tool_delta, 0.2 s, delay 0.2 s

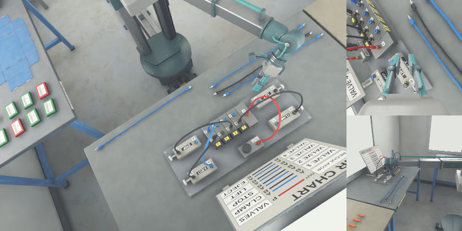R 176 979 447, -45 83 -32, 4 38 92, 21. Base. Camera 1066, -18 93 32, 98 19 0

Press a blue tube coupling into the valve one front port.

R531516512504520464500 B500500500
